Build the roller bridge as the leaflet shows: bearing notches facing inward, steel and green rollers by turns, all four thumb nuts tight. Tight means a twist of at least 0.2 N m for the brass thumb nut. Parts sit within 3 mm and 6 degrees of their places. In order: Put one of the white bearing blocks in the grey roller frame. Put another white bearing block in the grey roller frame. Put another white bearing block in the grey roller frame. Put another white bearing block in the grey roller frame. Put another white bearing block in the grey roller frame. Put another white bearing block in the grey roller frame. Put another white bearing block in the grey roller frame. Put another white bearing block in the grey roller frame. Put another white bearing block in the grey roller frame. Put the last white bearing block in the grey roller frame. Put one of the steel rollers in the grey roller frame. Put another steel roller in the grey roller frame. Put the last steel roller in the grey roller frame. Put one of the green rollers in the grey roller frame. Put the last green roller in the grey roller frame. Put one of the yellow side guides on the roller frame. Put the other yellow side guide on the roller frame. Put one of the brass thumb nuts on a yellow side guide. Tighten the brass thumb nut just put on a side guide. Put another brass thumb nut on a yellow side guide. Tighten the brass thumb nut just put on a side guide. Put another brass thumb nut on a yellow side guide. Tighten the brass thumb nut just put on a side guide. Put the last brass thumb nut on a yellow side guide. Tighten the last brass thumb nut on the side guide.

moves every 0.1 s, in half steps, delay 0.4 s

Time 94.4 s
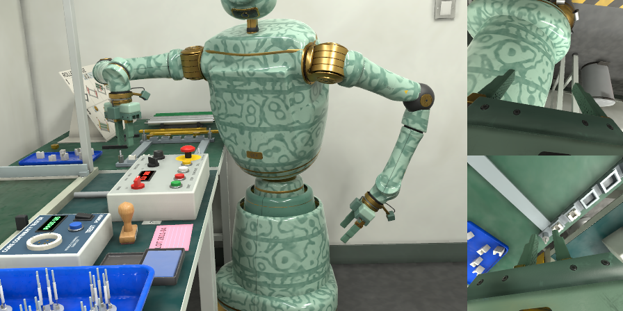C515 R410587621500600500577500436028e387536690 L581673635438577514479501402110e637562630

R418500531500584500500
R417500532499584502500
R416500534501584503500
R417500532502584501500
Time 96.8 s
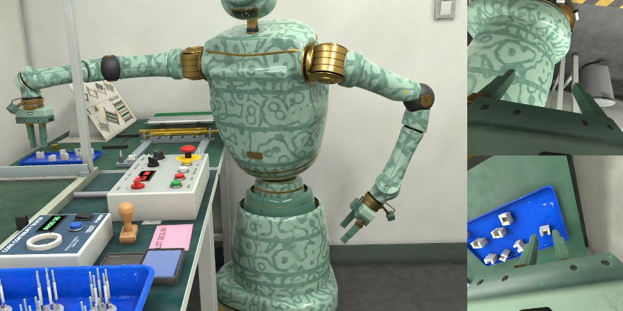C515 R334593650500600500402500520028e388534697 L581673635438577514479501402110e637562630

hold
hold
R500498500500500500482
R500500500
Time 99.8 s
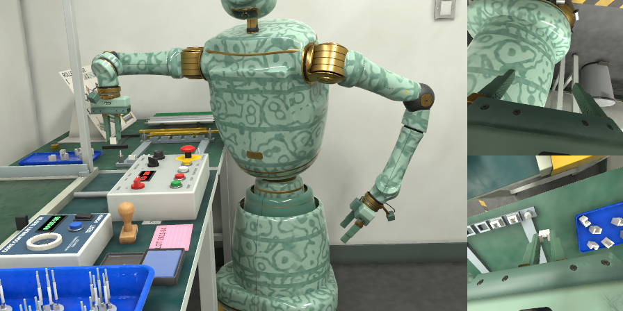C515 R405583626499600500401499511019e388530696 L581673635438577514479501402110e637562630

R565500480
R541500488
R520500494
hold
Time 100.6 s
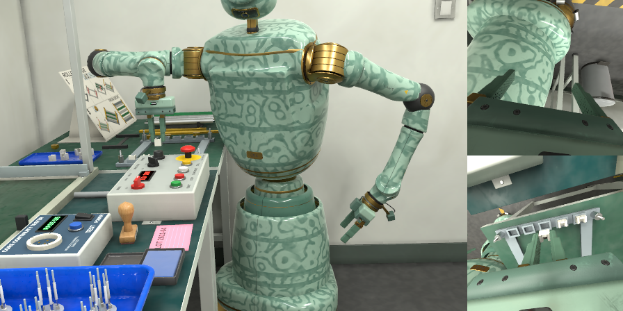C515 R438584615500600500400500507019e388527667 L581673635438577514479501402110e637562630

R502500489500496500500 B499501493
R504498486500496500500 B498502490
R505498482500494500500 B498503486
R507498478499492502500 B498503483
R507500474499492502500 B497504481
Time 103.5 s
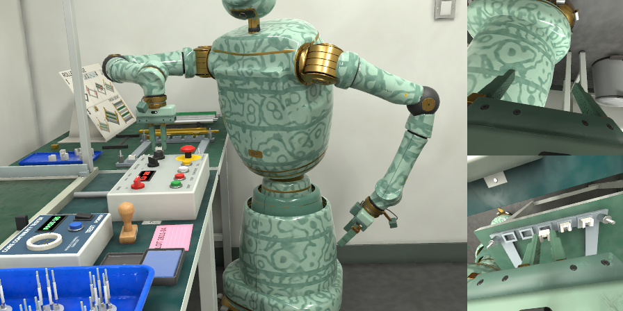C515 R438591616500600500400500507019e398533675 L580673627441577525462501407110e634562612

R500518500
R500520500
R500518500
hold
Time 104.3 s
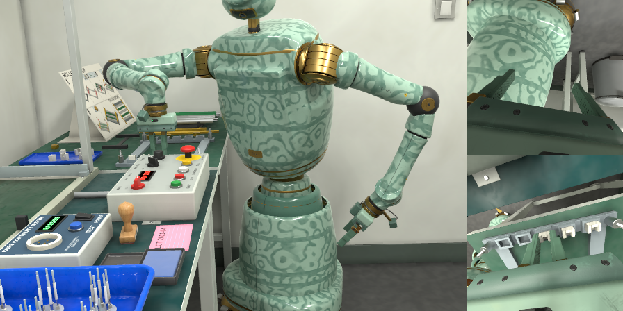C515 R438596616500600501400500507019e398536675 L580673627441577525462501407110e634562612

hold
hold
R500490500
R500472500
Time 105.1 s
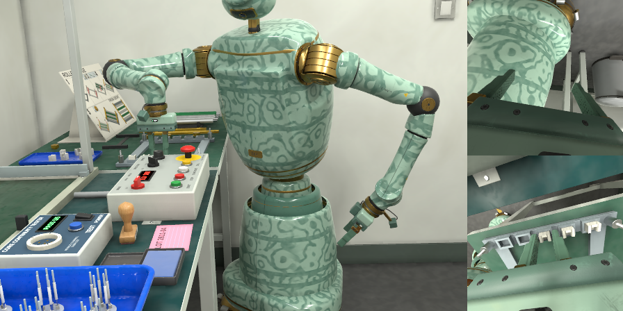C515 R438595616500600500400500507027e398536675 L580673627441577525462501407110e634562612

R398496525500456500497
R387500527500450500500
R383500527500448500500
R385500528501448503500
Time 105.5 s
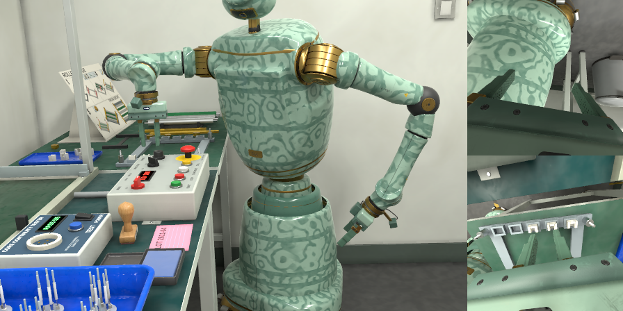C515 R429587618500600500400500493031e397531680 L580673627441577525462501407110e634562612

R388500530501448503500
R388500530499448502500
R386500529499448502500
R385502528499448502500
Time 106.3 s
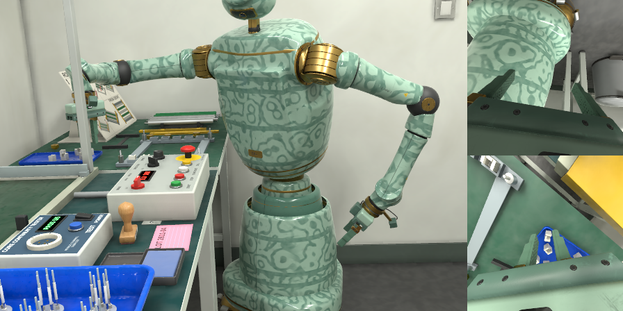C515 R379587629501600500435501424028e396539699 L580673627441577525462501407110e634562612

R444506514499474502500
R470520507500488504500
R487524501500496504500
hold
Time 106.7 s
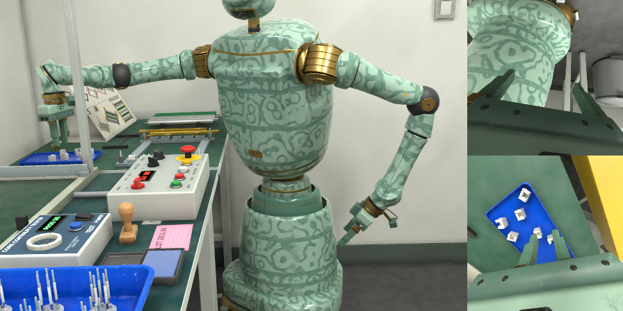C515 R355587634501600500466501406028e396541695 L580673627441577525462501407110e634562612

hold
hold
hold
R499508497
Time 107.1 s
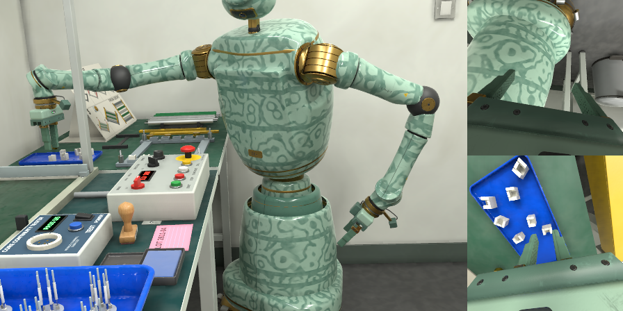C515 R349591636501600500475500403028e397543691 L580673627441577525462501407110e634562612

R498516496
R498524496
R499528497500500500500
R500522500
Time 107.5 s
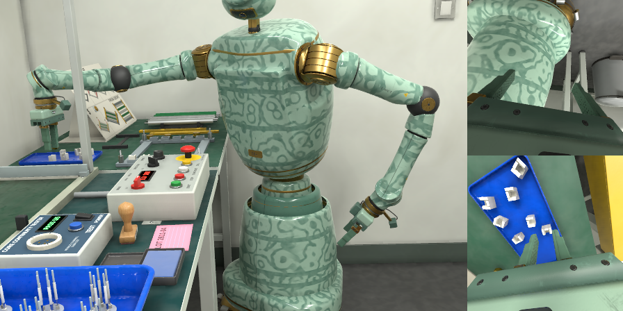C515 R349591636500600500474500403028e397543691 L580673627441577525462501407110e634562612

R500514500
R500508500
hold
hold
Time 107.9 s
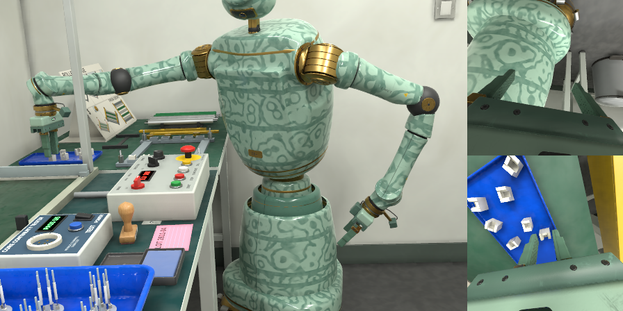C515 R348597635500600500475500403028e397545690 L580673627441577525462501407110e634562612

R500498500500500500482
hold
hold
hold
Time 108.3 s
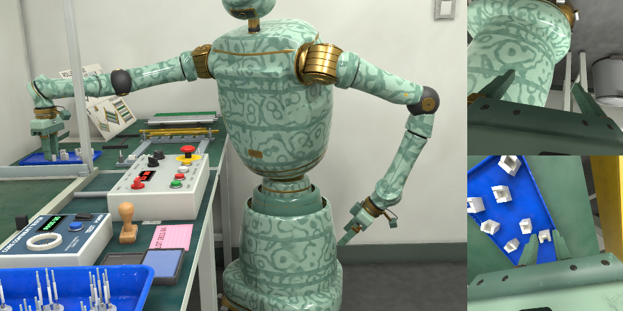C515 R348598635500600500475500403028e397546689 L580673627441577525462501407110e634562612

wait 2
R500486500
R500470500
R504450500
R513438499500504500500
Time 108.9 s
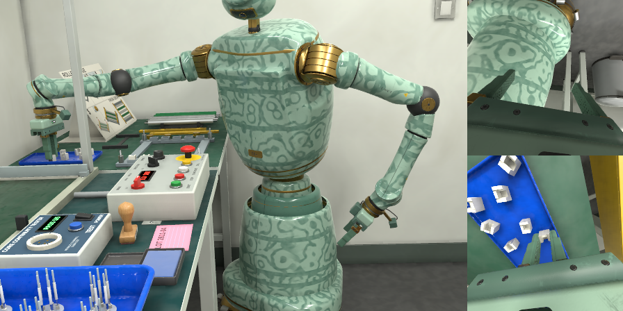C515 R348598635500600500475500403019e397546689 L580673627441577525462501407110e634562612

R534444491500514500500
R559462486501524498500
R587482482501534498500
R608496479501542498500
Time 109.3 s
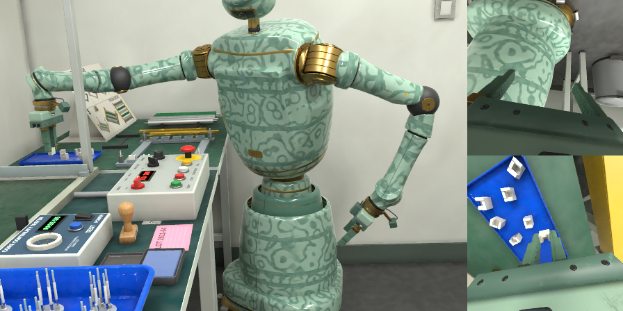C515 R349590635500600500474500403019e397544690 L580673627441577525462501407110e634562612

R618500476499546497500
R618500476499548497500
R619502477499548497500
R619502477500546496500
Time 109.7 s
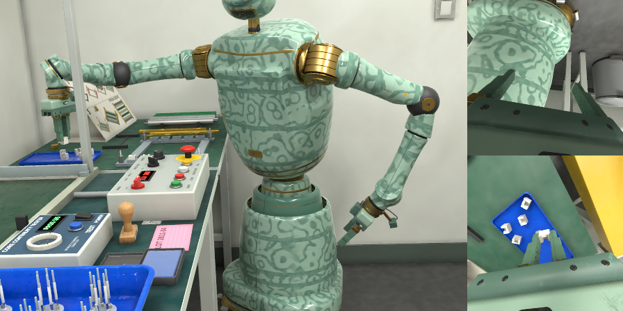C515 R364583631499600500454499411019e396540695 L580673627441577525462501407110e634562612

R621500475500546496500
R619500474501546498500
R619500474501546498500
R621498475499548497500
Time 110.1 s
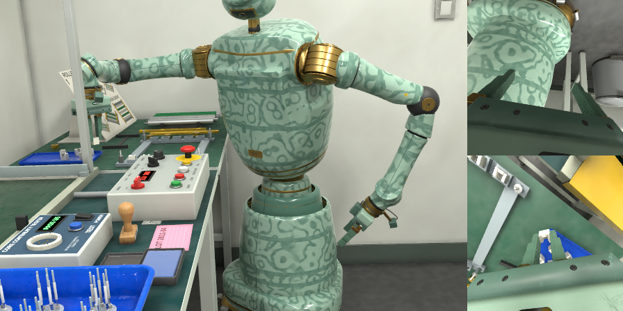C515 R390583627499600500426499433019e396537699 L580673627441577525462501407110e634562612

R619498474499548497500
R617500473499546497500
R609502478501542498500
R597504482500538500500
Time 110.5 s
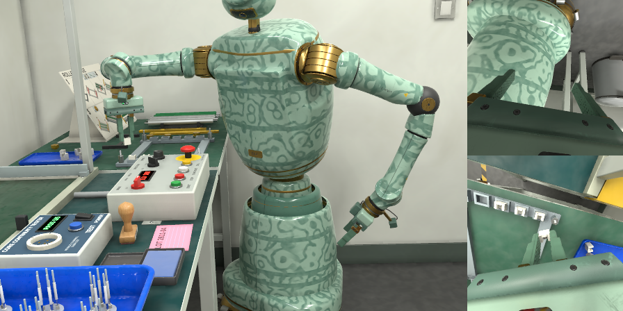C515 R415583622499600500407499462019e396534692 L580673627441577525462501407110e634562612

R571520486498528499500
R544534490499518497500
R522538495
R507530497
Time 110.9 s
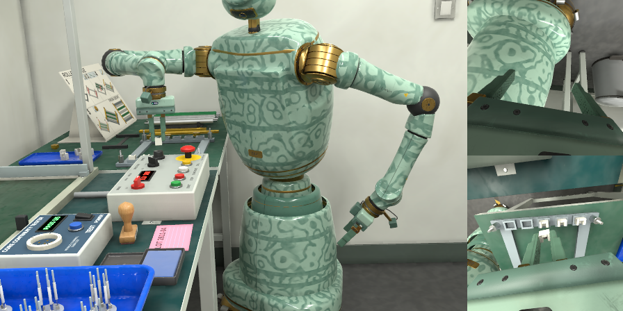C515 R440584617499600501400499495019e398528676 L580673627441577525462501407110e634562612

R500516500
hold
hold
hold
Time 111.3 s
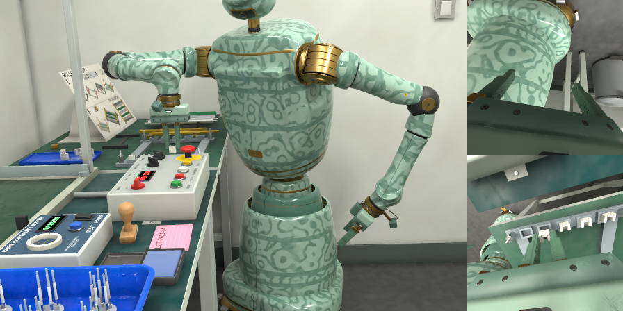C515 R448590615500600501400500507019e400529668 L580673627441577525462501407110e634562612

R502504501
R502510501
R502512501500502500500e500516500
R502510501
R500512500
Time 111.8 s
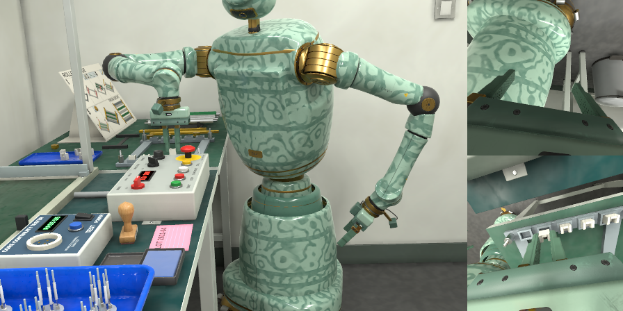C515 R448592615500600500400500507019e400531668 L580673627441577525462501407110e634562612

R502514501
R502512501
R502506501
hold
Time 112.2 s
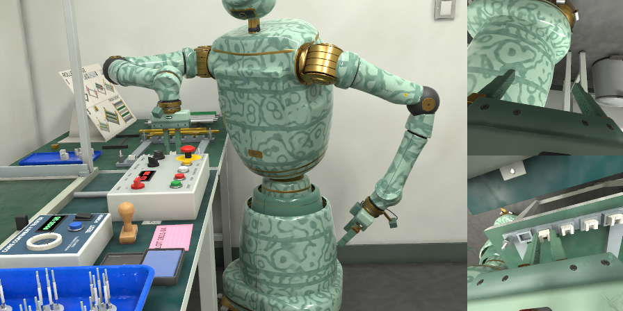C515 R448594615500600500400500508019e400533668 L580673627441577525462501407110e634562612

hold
R502504501500500500515
R502504501500500500508
hold
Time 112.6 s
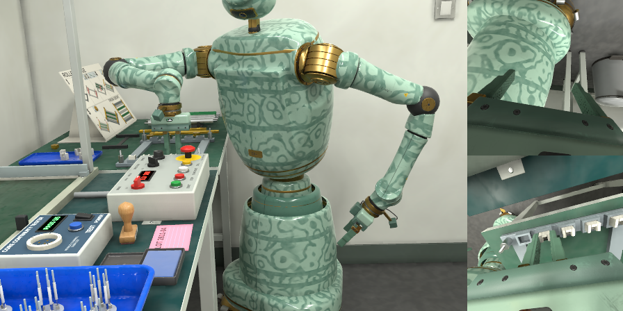C515 R448596615500600500400500508019e400535668 L580673627441577525462501407110e634562612

R500498500
hold
hold
R500490500
R499472502
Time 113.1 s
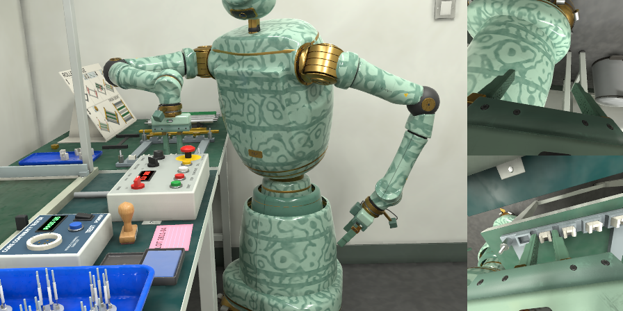C515 R449597615500600500400500508027e400535668 L580673627441577525462501407110e634562612

R490458505500494500504
R474454512500486500500
R448464521500474500497
R420482532500462500500
R401496539500454500500
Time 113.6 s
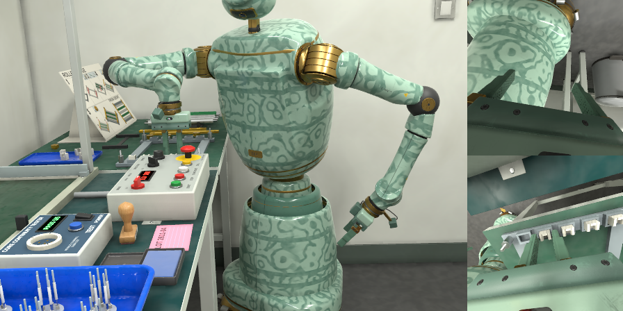C515 R448594615500600500400500508027e400533668 L580673627441577525462501407110e634562612

R394500543502448501500
R390500546502446501500
R391500544500446500500
R391500544499446502500
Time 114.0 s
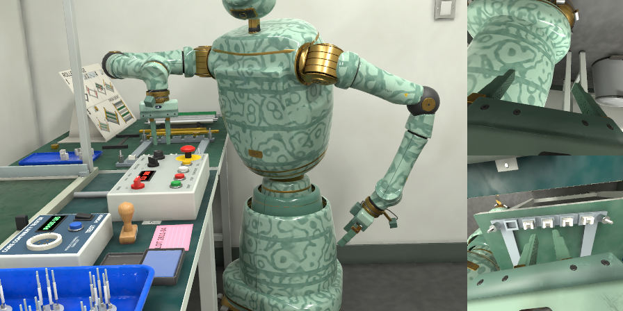C515 R437586619500600500401500488028e397530679 L580673627441577525462501407110e634562612

R391500544501446503500
R391498544501448503500
R389498543502448501500
R389500543500446500500
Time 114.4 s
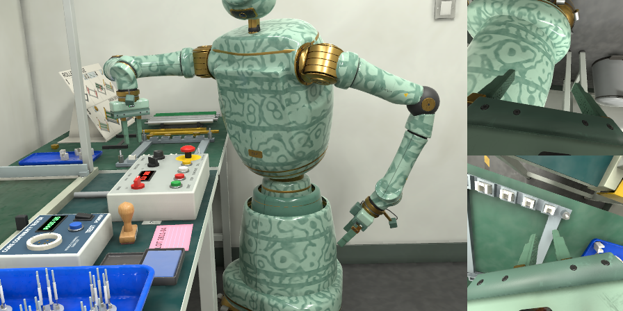C515 R413586628501600500413501450028e396535699 L580673627441577525462501407110e634562612

R389500543499446502500
R391500544501446503500
R392500542501448503500
R401502536499452502500
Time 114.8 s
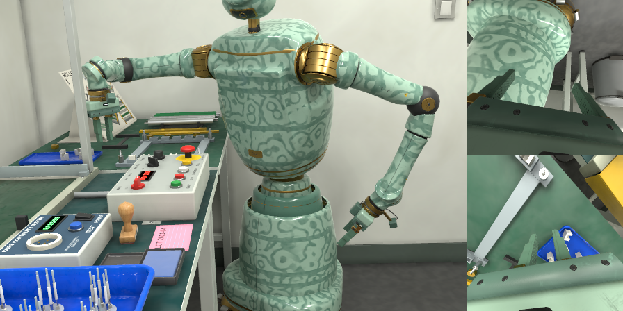C515 R388586638501600500441501419028e397537709 L580673627441577525462501407110e634562612

R418502531499462502500
R447510520501474503500
R472522510501486503500
R489524502
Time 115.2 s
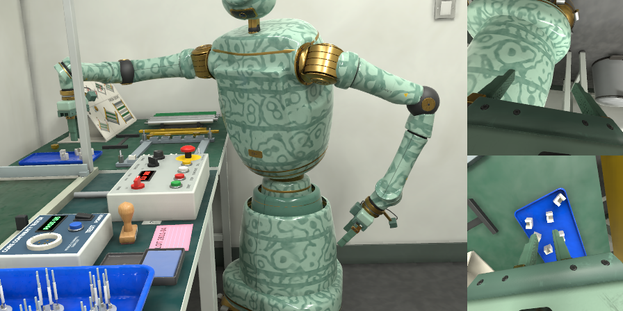C515 R364586647501600500478501402028e398539711 L580673627441577525462501407110e634562612

hold
R500502500501500503500
hold
hold
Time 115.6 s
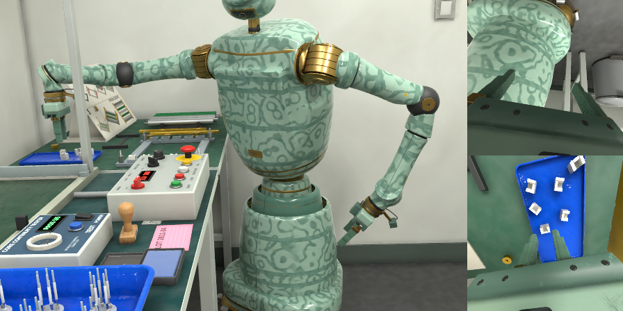C515 R352589652501600500499500400028e398541708 L580673627441577525462501407110e634562612

R502508501
R502518501500498500500
R500524500
R500528500
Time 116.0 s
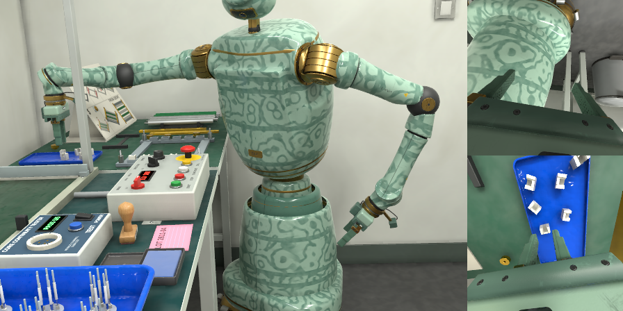C515 R351590652500600500500500400028e398542708 L580673627441577525462501407110e634562612

R502522501
R502516501
hold
R500502500
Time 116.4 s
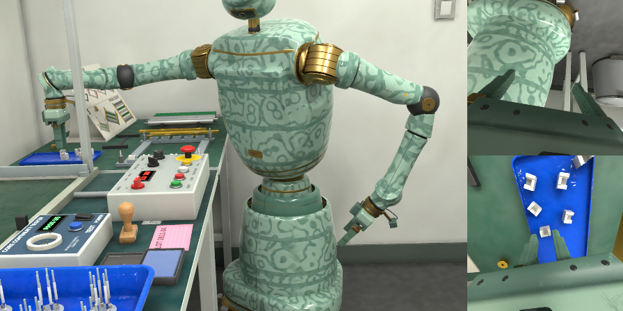C515 R351594652500600501501501400028e398544708 L580673627441577525462501407110e634562612

R500500500500500500482
hold
hold
hold
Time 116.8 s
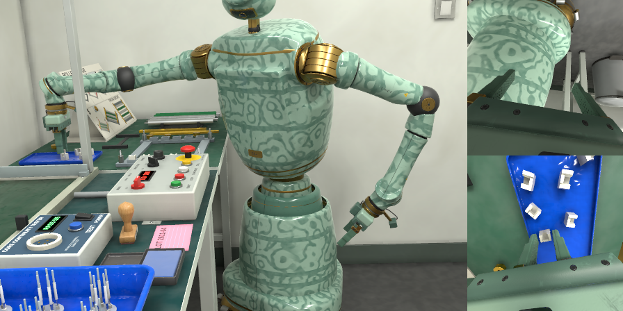C515 R351598652500600501501501400028e398545708 L580673627441577525462501407110e634562612

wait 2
R500486500
R500470500
R506450499500498500500
R512438496500496500500
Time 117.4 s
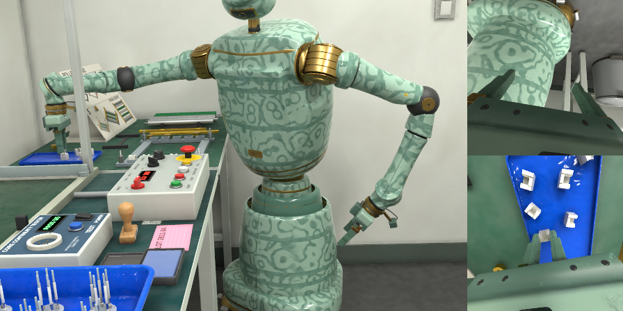C515 R351598652500600501501501400019e398545708 L580673627441577525462501407110e634562612

R531446489500488500500
R556464479500478500500
R583482470501468498500
R602494463499460497500
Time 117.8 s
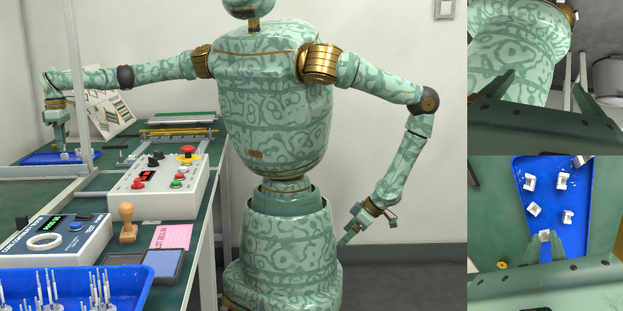C515 R352592651500600500501500400019e398543708 L580673627441577525462501407110e634562612

R609500460499456497500
R611502460501454498500
R614502459501454498500
R616500460499456497500
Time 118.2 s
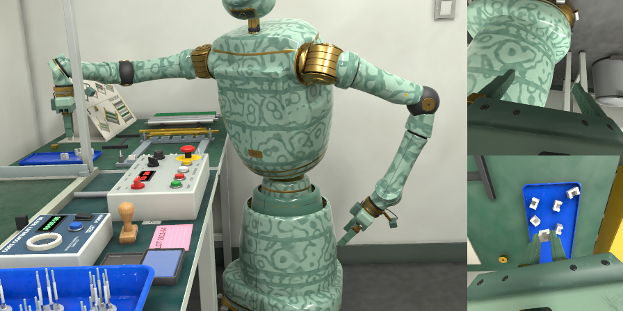C515 R363583647499600500517500401019e398540711 L580673627441577525462501407110e634562612

R616498460499456497500
R613500461501454498500
R612502458501454498500
R612500458499456497500
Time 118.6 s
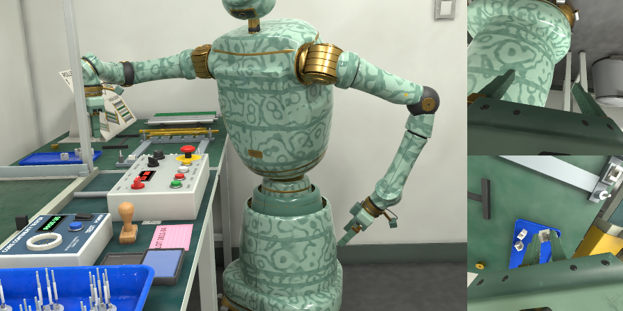C515 R388583638499600500549501413019e398541710 L580673627441577525462501407110e634562612

R615500458499456497500
R615500458501454498500
R612498458501454498500
R609498460498456499500
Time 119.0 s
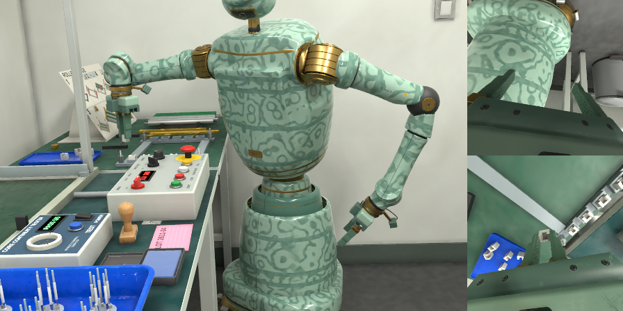C515 R413583630499600500576501435019e397542699 L580673627441577525462501407110e634562612

R602500463498460499500
R593506467499464497500
R568520475499474497500e530530438
R540536485498484499500e523544467
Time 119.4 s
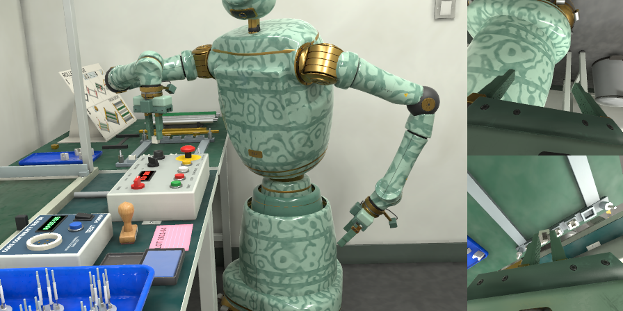C515 R438583621499600501593501464019e398543679 L580673627441577525462501407110e634562612

R519538493e514540490
R506530499e508530503
R502516501500500500500
hold
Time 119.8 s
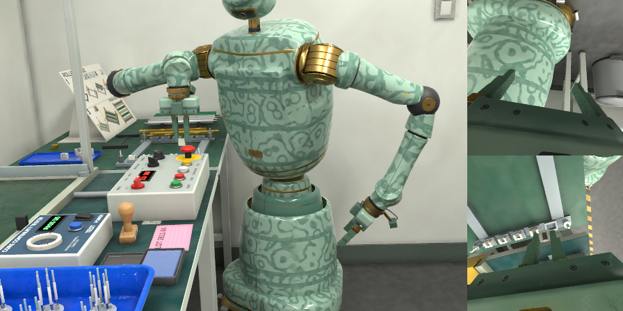C515 R458585614500600500599501490019e404546661 L580673627441577525462501407110e634562612

hold
hold
R498504499
R498508496
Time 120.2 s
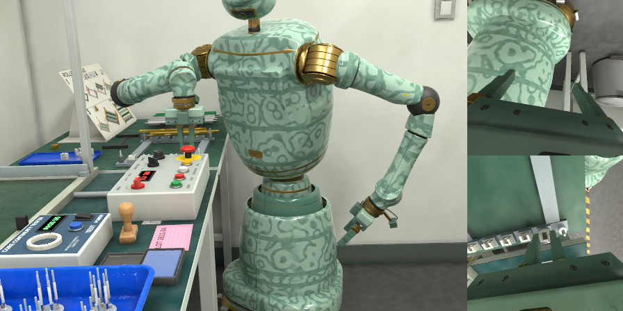C515 R460592613500600500600500493019e406552660 L580673627441577525462501407110e634562612

R499510497
R500508500
R502510501
R502514501
R500514500
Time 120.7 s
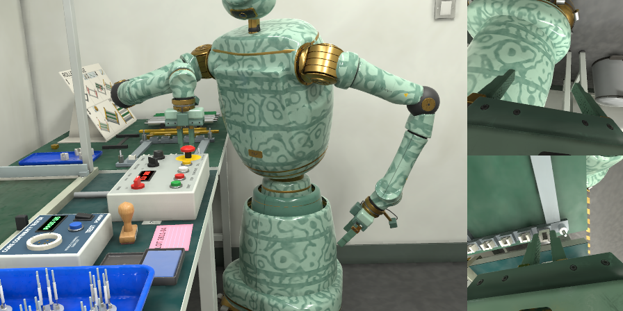C515 R460593613500600500600500493019e407553661 L580673627441577525462501407110e634562612

R500508500
hold
hold
R499504502500502500514
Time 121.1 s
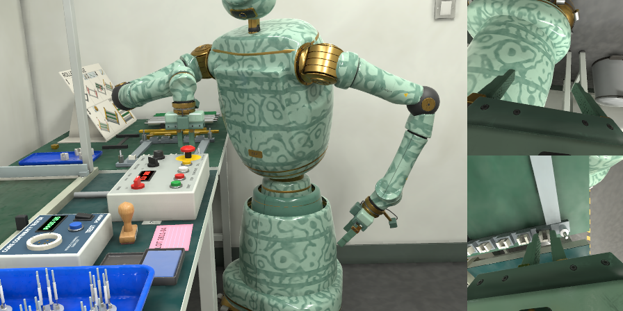C515 R460595612500600500600500493019e407555661 L580673627441577525462501407110e634562612

R499504502500502500508
R500504500500500500500
hold
R502488501
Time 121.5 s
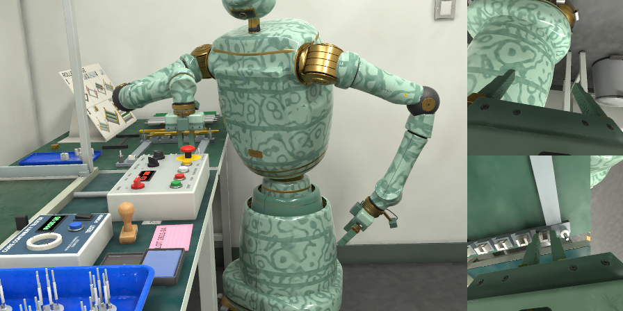C515 R460596612500600500600500493019e407556661 L580673627441577525462501407110e634562612

R501470503
R494456501500510500500
R484454502500524500500
R472464506500542500500
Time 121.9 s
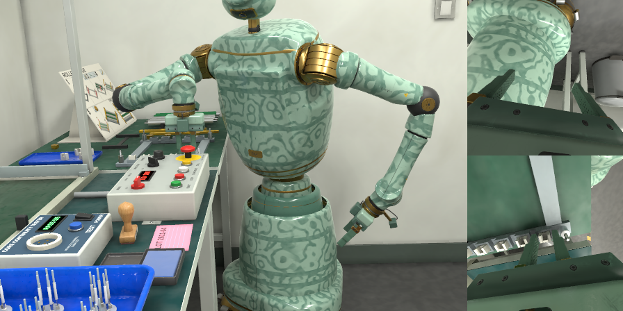C515 R460597612500600500600500492027e407556661 L580673627441577525462501407110e634562612

R459484512500564500500e480472535
R451496514500578500500e479482544
R446500513500584500500
R445500515500586500500
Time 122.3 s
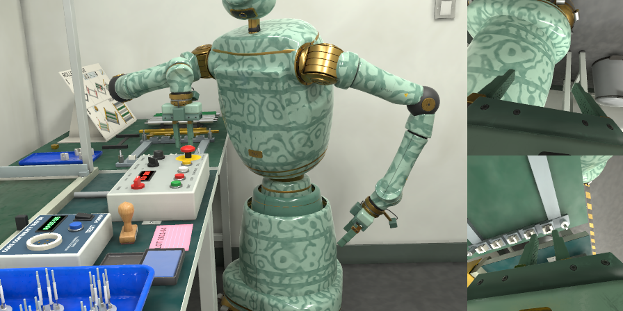C515 R457588613500600500598500480027e405548661 L580673627441577525462501407110e634562612

R445500515500586500500
R445500515500586500500
R444500514500588500500
R445498515500588500500
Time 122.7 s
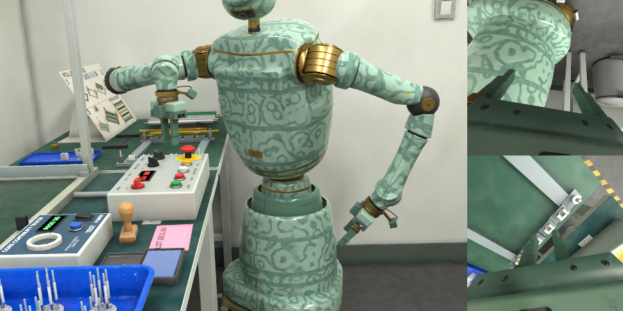C515 R446587615500600500569500427027e400542670 L580673627441577525462501407110e634562612

R447498516500586500500
R445498515500586500500
R444498514500586500500
R445500515502586501500
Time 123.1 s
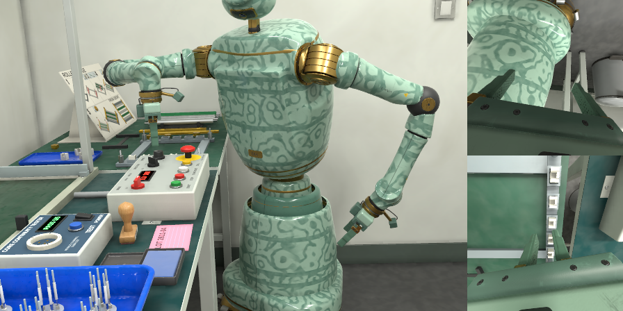C515 R433587619500600500508500400027e397537681 L580673627441577525462501407110e634562612

R445500515502586501500
R444498514500586500500
R444498514500586500500
R444498514500588500500
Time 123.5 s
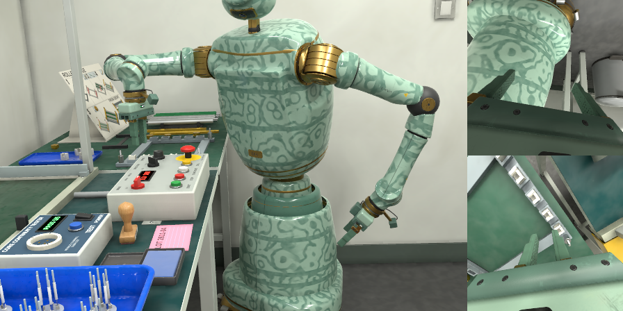C515 R420587622500600500444500417027e396533690 L580673627441577525462501407110e634562612

R445498515500586500500
R445500515500586500500
R444500514502586501500
R444498514501588503500
